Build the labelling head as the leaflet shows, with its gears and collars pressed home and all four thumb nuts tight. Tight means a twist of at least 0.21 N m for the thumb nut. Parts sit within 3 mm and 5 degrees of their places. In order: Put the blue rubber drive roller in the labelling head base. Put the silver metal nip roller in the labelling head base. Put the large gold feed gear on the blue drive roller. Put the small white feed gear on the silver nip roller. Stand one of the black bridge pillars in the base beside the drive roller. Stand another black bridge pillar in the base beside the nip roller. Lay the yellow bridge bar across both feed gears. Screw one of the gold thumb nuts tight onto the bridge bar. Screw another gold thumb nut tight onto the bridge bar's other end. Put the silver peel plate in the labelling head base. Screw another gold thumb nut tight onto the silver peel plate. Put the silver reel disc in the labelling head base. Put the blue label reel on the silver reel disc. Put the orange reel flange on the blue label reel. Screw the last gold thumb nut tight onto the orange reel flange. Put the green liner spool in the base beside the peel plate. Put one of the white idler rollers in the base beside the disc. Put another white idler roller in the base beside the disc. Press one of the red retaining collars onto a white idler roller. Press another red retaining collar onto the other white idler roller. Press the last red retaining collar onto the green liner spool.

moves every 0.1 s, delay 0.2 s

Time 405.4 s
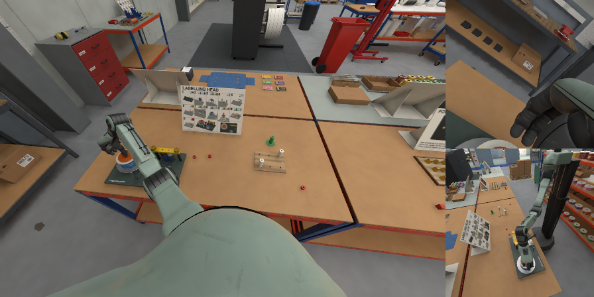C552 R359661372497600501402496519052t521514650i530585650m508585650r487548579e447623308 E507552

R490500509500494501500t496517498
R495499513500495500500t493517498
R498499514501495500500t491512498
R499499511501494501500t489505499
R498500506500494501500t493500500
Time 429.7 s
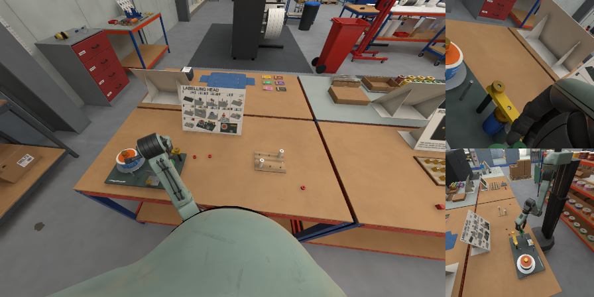C552 R431650355500600500472500596015t519538649i531571650m508573650r487551568e478656280 E507552

hold
R499503500
R499506499
R500507499
R500506500
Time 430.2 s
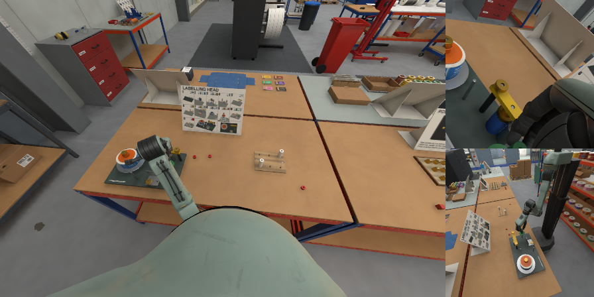C552 R430651355500600500471500596015t519538649i531571650m508573650r487551568e478657279 E507552

R500505500
R500504500
hold
hold
hold
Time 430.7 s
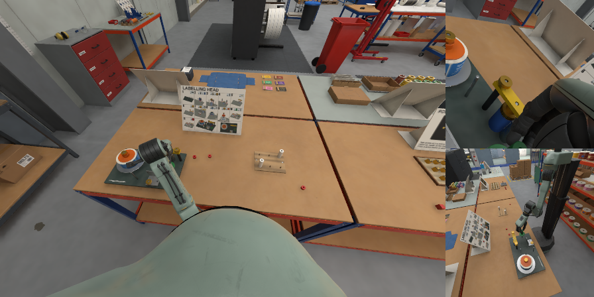C552 R430655355500600500471500596015t519538649i531571650m508573650r487551568e479658277 E507552

R501504500t503515496i498493498m500492497
R501510500
R500519500
R500527499501500500500
R500529499
